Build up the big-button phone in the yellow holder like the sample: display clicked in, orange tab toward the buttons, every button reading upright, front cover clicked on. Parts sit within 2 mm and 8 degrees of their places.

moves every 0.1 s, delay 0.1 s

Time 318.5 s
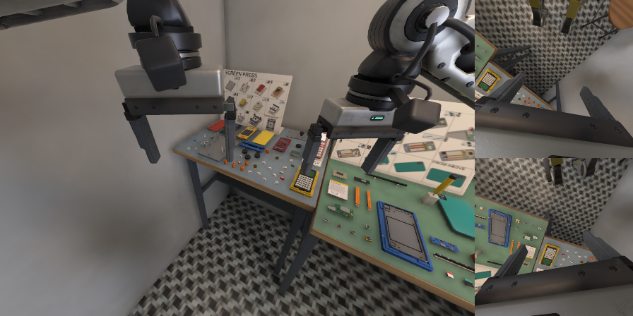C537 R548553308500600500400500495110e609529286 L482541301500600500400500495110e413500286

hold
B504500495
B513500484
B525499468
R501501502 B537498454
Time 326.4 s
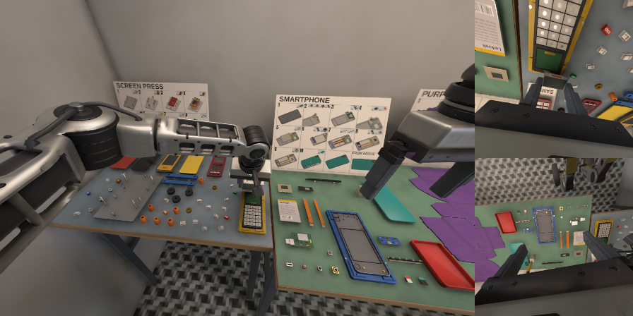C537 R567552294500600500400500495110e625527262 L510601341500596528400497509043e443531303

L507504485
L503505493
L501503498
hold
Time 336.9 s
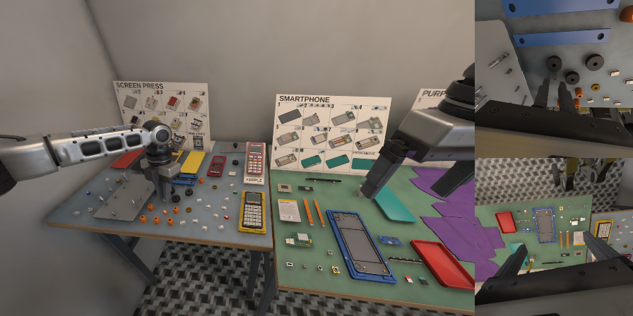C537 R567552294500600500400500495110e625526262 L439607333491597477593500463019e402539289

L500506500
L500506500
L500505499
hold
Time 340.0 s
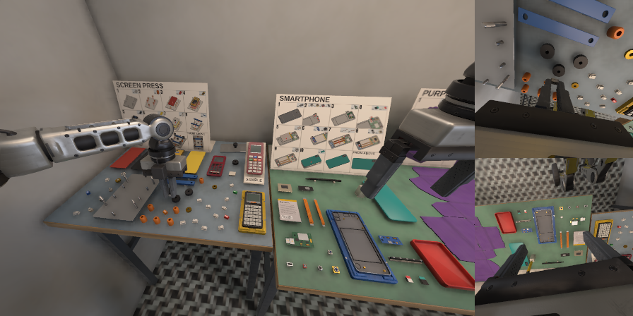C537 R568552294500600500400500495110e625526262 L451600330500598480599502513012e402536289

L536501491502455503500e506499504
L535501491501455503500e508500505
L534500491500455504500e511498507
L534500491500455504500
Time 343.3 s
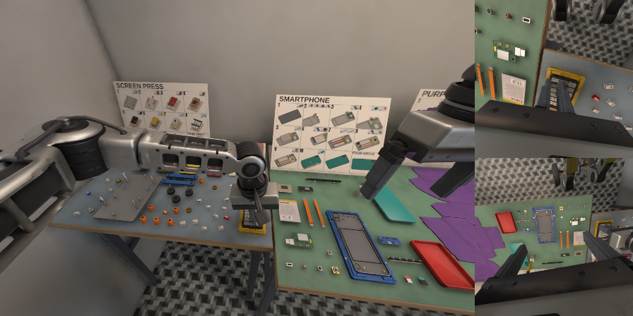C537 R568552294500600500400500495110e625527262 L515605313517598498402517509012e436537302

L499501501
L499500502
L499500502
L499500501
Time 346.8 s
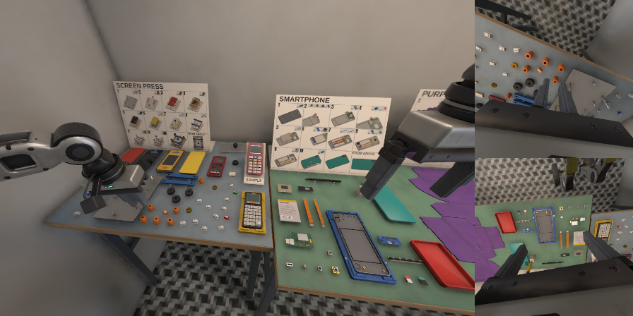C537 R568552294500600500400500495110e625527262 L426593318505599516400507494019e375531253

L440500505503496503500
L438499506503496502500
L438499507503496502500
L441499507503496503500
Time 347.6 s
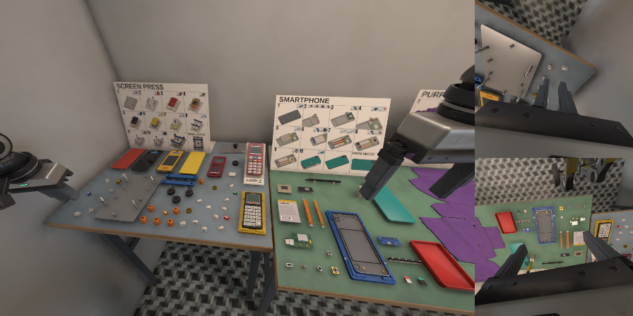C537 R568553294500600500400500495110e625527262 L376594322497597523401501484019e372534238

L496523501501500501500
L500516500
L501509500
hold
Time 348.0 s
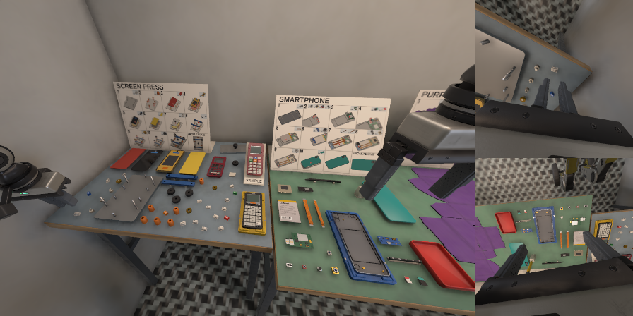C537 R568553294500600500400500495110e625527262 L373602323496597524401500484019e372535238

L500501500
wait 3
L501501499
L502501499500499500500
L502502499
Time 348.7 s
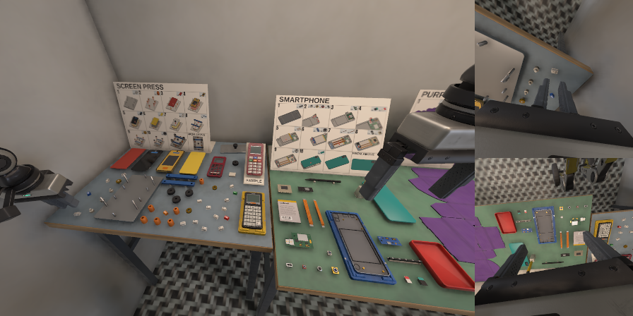C537 R568553294500600500400500495110e625527262 L373603322496597524401500483019e372535238

L501504499
L500505500
L500505501
L500505501
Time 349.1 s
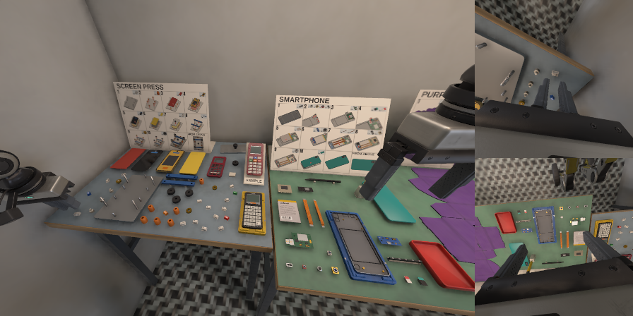C537 R568553294500600500400500495110e625527262 L374604322496597524402500483019e372536239

L500506500
L500506500
L500506500
L500506500
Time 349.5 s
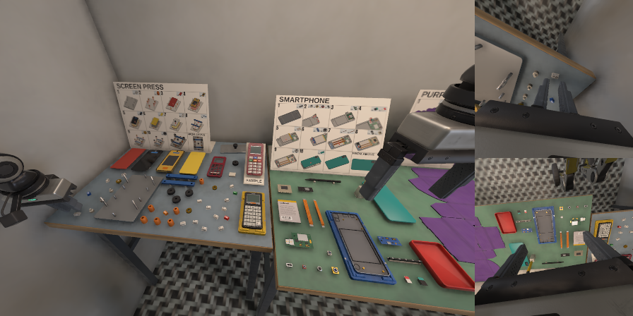C537 R568553294500600500400500495110e625527262 L374607322496597524401500483019e372536239

L500506500
L500506500
L500505500
L500505500
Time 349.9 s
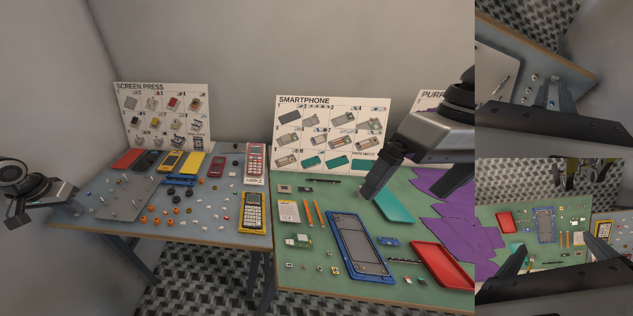C537 R568553294500600500400500495110e625527262 L374609322496597524401500483019e372536240

hold
L499501500
hold
hold
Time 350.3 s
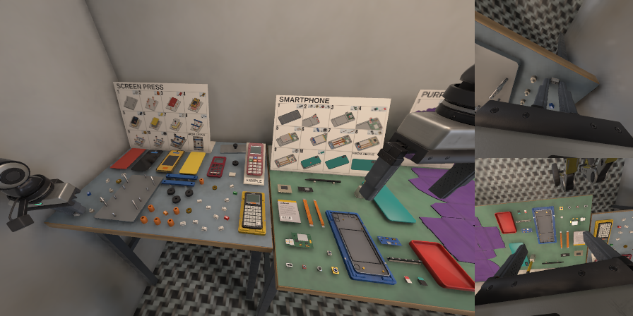C537 R568553294500600500400500495110e625527262 L374610322496597524401500483019e372537240

L500500500500500500492
hold
L500500500500500500494
hold
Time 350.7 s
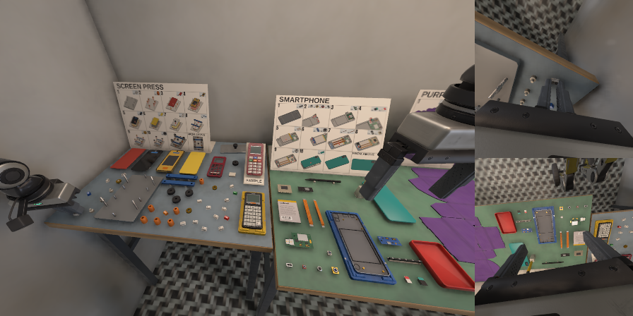C537 R568553294500600500400500495110e625527262 L374610322496597524401500483012e372537240

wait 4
L500499500
L500492500
L500482500
L503469499
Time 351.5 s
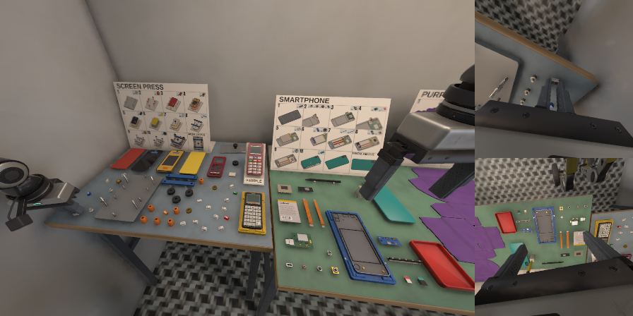C537 R568553294500600500400500495110e625527261 L374608322496597524401500483012e372536239

L507459498
L523466497498502499500
L545486495497503498500
Re499500500 L559499495497504497500e502495512
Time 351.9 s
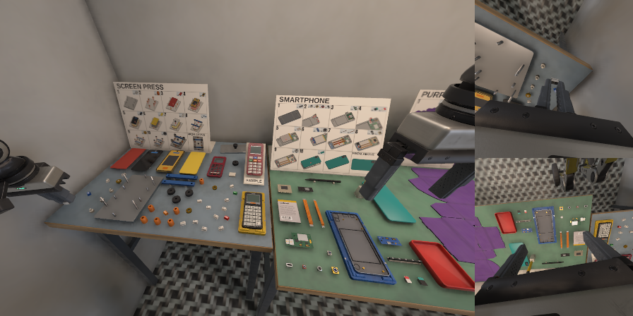C537 R568553294500600500400500495110e625527262 L378594322496597523401500484012e371535237

L562500495497504497500e504493517
L562497497497504497500
L561498498497504497500
L561499497497504497500
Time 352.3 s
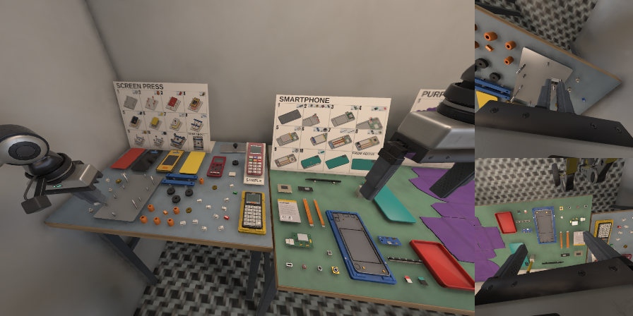C537 R568552294500600500400500495110e625527262 L405593320501598519401503489012e373532245

L561500493497504497500
L561501492497504497500e515492534
L562501494497504497500e520492539
L562500496496504497500
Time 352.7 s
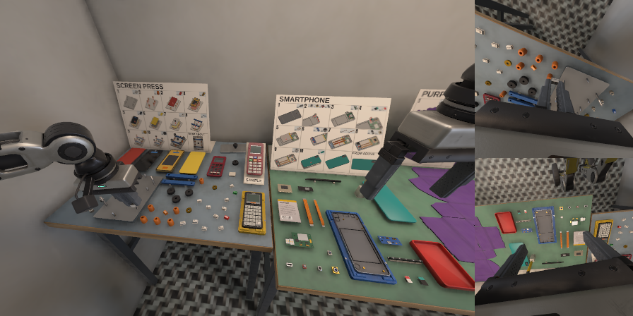C537 R568552294500600500400500495110e625527262 L432593318506599515400507495012e378530259

L563500495496504497500
L563499495497503497500
L563499496497503497500
L563499496497504497500e541497537
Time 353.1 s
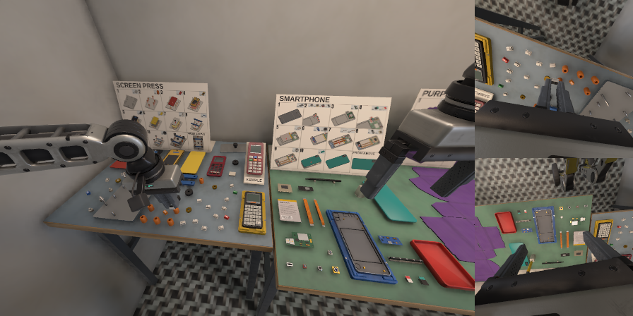C537 R567552294500600500400500495110e625526262 L463592316511599508401511500012e395528282

L563500496497504497500e545498534
L562501496497504498500e547501530
L560501496497504498500e548502525
L556501496497503497500e546503519
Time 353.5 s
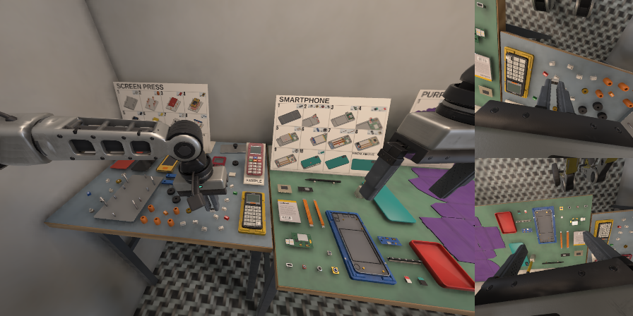C537 R568553294500600500400500495110e625527262 L487593315514599503401514505012e410528294

L551504496497503497500
L538512497
L523520499499501499500
L510520500
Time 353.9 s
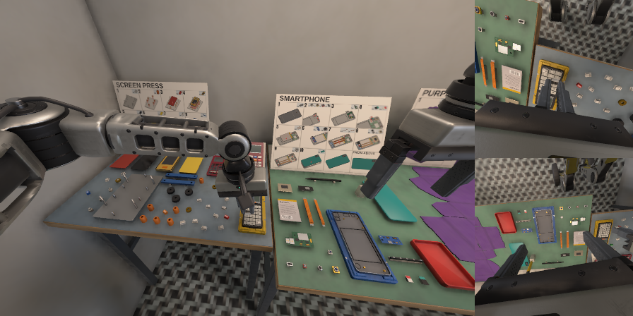C537 R567552294500600500400500495110e625526262 L508595313517599498402517508012e429530301

L502515500
L499508500
L499503500
hold
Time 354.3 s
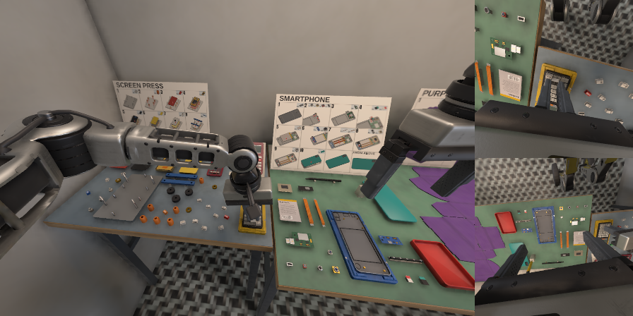C537 R567552294500600500400500495110e625526262 L511602313517598498402517509012e432534301

L499500499
hold
L500500500
hold
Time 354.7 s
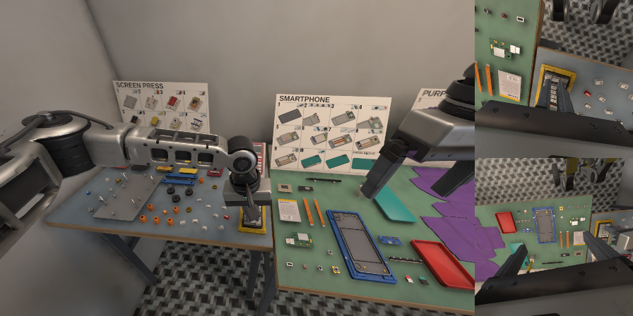C537 R568552294500600500400500495110e625526262 L511602313517598498402517509012e432534301

hold
L500501500
L499503499
L499505499
L500505500
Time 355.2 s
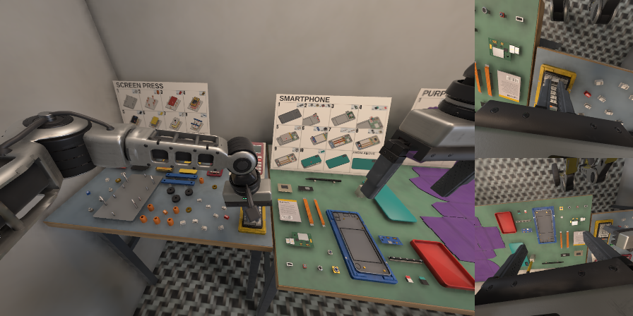C537 R568552294500600500400500495110e625526262 L511603313517598498402517509012e431535301

L500505501
L500504501
hold
L500501500
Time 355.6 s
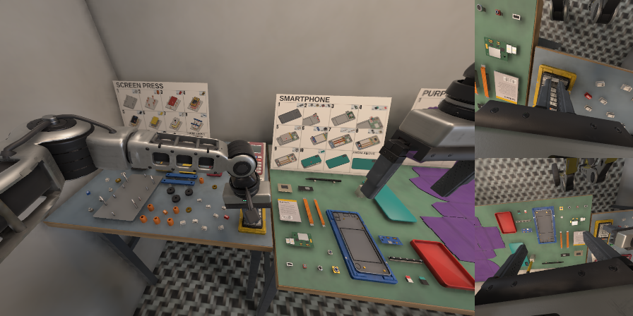C537 R568552294500600500400500495110e625526262 L511604313517599498402517509012e432536301

L500500501
L499500501
L499500501
hold
hold
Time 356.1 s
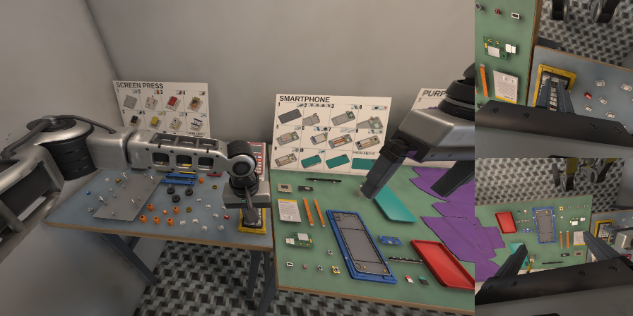C537 R568552294500600500400500495110e625526262 L510605314517598498402517509012e431536301

hold
L499499500
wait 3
L500500500500500500515
L500500500500500500507
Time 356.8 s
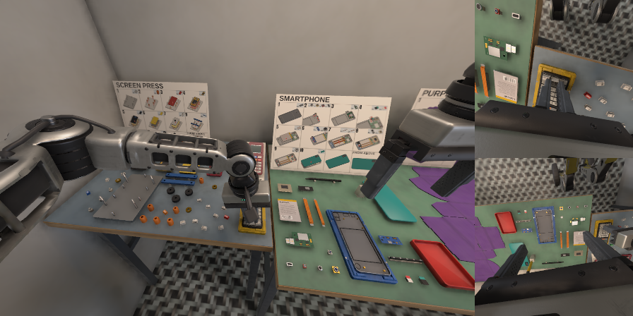C537 R567552294500600500400500495110e625526262 L510604314517598498402518509012e431536301

hold
hold
L500500500
hold
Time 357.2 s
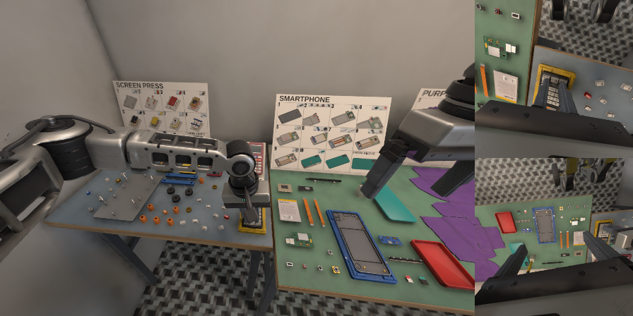C537 R568552294500600500400500495110e625526262 L510604314517598498402518509019e431536301

L500498500
L500496500
L495494503501500501500
L486493508503498502500
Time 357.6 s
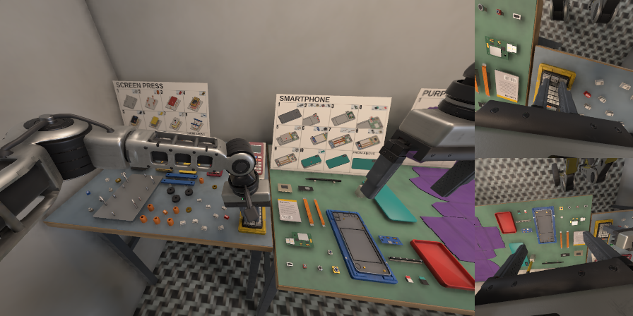C537 R568552294500600500400500495110e625526262 L509603314517599499402517509019e430535301

L473494516505496503500e482487496
L458498524507494504500
L449501528509493505500
L445502528509492506500
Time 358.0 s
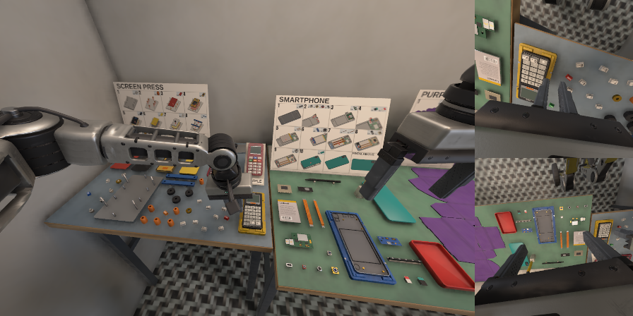C537 R568553294500600500400500495110e625527262 L493603323511599510401511502019e419532298

L448500527508492507500
L453500525507492506500e478493489
L462502521506493505500
L470505515505495504500
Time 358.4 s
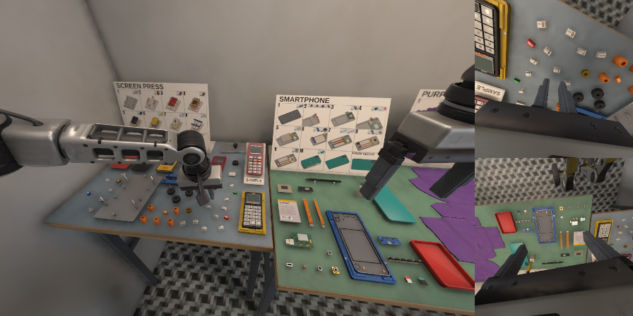C537 R568552294500600500400500495110e625527262 L472602334501598521400503491019e409529293

L480508510503497503500
L491509504
L498507501
L501502500
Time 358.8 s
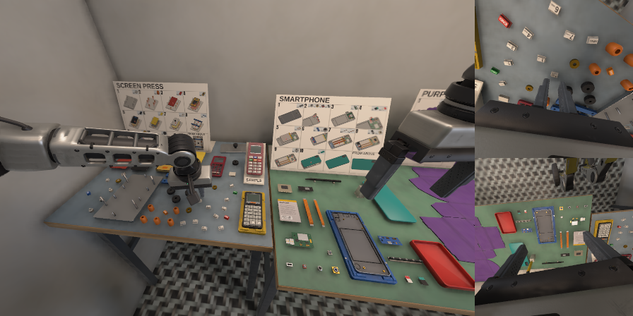C537 R568552294500600500400500495110e625527262 L467606336497597523401500489019e407530292

hold
hold
hold
hold
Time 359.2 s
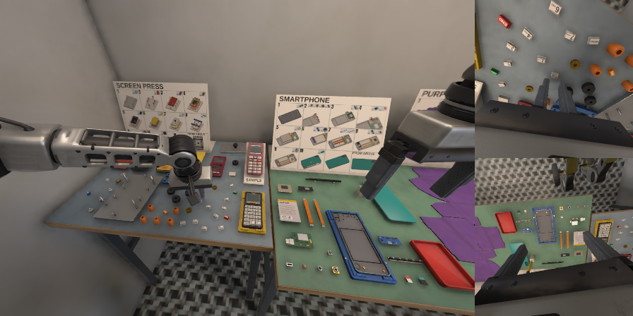C537 R568552294500600500400500495110e625527262 L467606336497597524401500489019e407531292

hold
hold
hold
L500505499
L500510498
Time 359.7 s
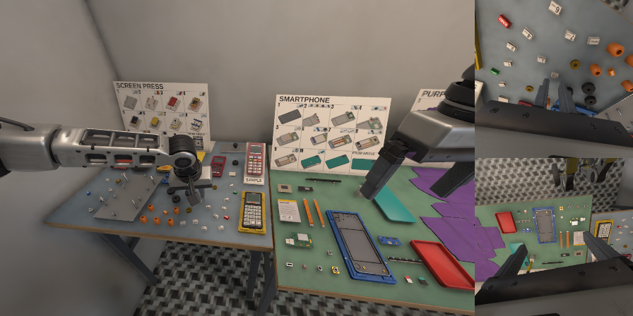C537 R568552294500600500400500495110e625527262 L467606336497597524401500489019e407531292

L501510499
L501507500
L500504500
hold
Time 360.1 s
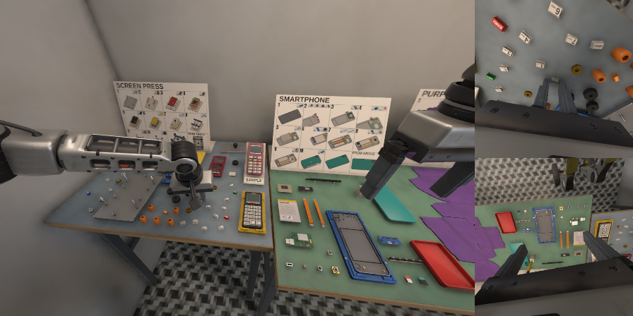C537 R568552294500600500400500495110e625527262 L467610336497597524401500489019e408533292

hold
L500501500
hold
L500500500
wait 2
L500500500500500500492
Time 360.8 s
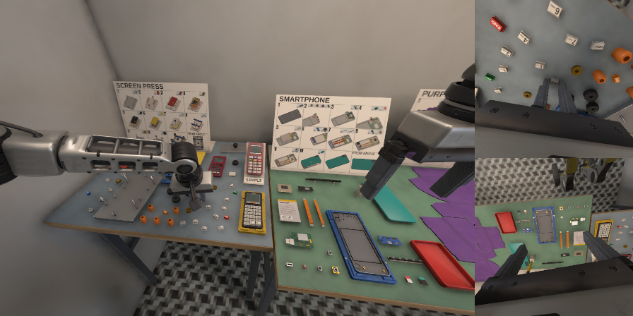C537 R568552294500600500400500495110e625527262 L467610336497597524401500489019e408533292

hold
L500500500500500500496
hold
L500500500500500500495
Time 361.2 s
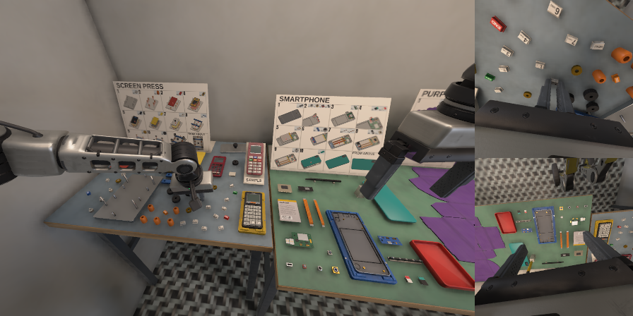C537 R568552294500600500400500495110e625527262 L467610336497597524401500489012e408533292

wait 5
L501494499
L501484499
L511479493499502499500e503487501
L530481481495505496500e510490505
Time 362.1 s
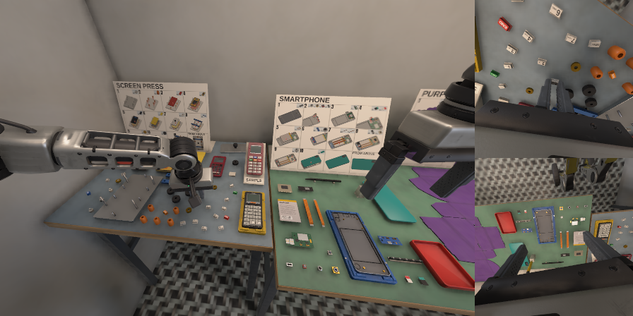C537 R568552294500600500400500495110e625527262 L468605335498597524401500489012e407531292

L545487474492508494500e520496510
L553495471490510493500
L553499471490509493500
L549499472491508494500
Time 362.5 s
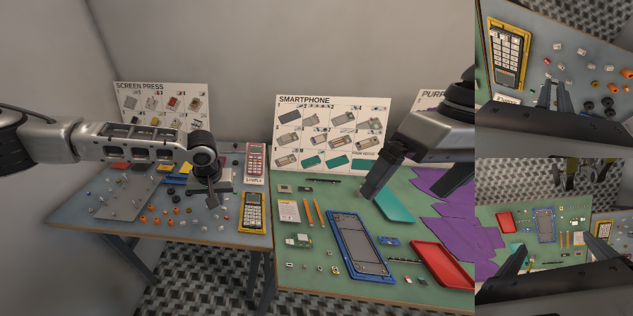C537 R568552294500600500400500495110e625527262 L491601322510599509400510502012e418531297

L542498476493507495500
L532500480494505496500
L521503487496503497500e514505504
L511505493497502498500e506503501
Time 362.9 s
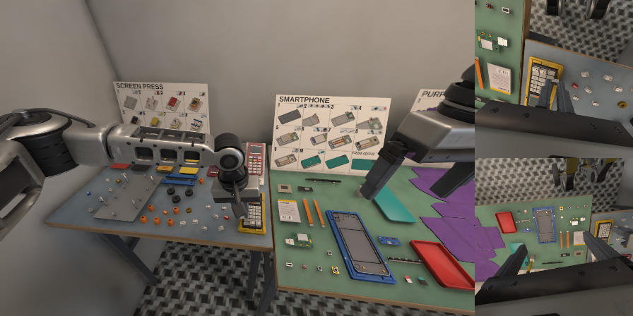C537 R567552294500600500400500495110e625527262 L504601315516599500402516508012e426533300

L505505497e504503501
Le500502500
hold
hold
hold
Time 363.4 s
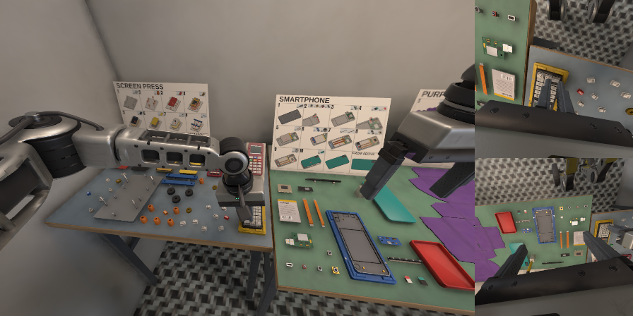C537 R568552294500600500400500495110e625527262 L507602313517599498402517509012e428534301

hold
L500503500
L500506500
L500506500
L500505500
L500504500
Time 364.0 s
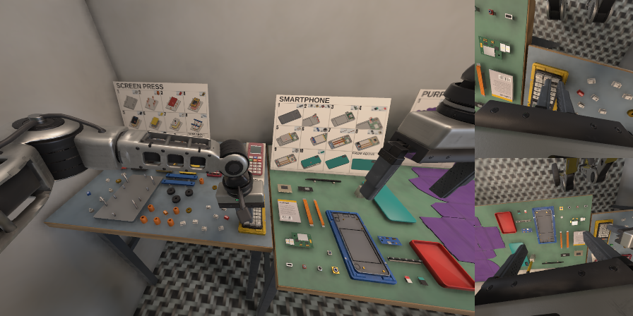C537 R568552294500600500400500495110e625527262 L507604313517599498402517509012e428535301

hold
L500501501
L499501501
L499500501
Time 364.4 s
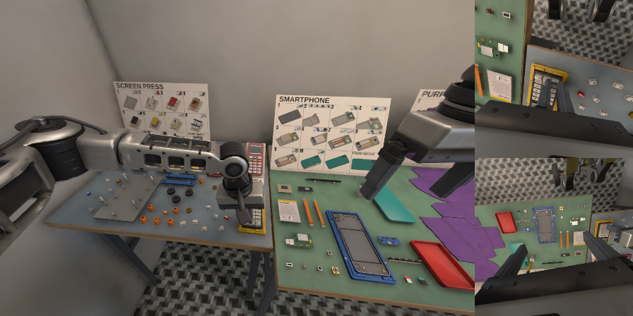C537 R568552294500600500400500495110e625527262 L507605314517599498402517509012e428536301

L499500502
hold
L500500500
hold
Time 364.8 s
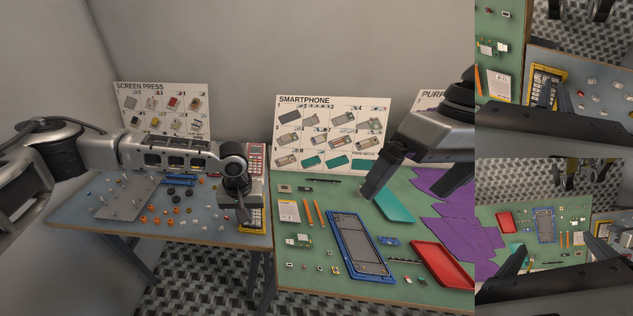C537 R568552294500600500400500495110e625527262 L506605314517599498402517509012e428536301

hold
hold
L500500500500500500514
L500500500500500500507
hold
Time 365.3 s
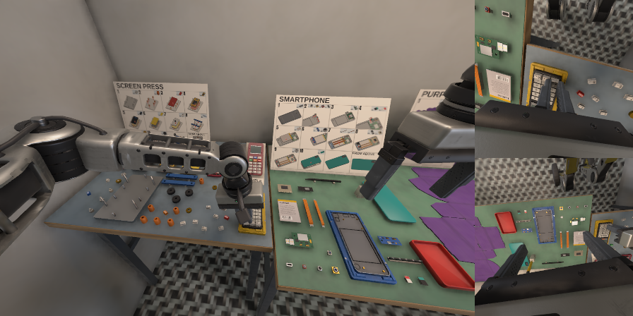C537 R568552294500600500400500495110e625527262 L506605314517599498402517509014e428536301

hold
hold
L500499500
L500498500
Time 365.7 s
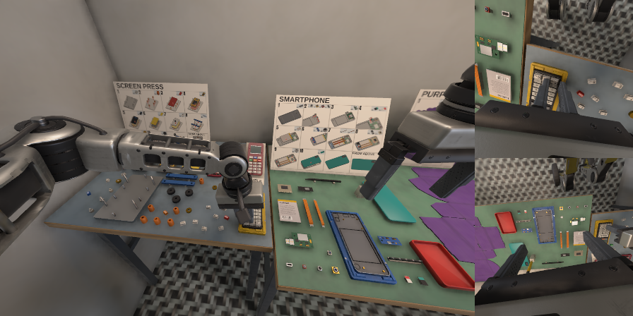C537 R568552294500600500400500495110e625527262 L506605314517599498402517509019e428536301

L499495500
L496493504502498500500
L492492512504495502500
L486493523506489504500
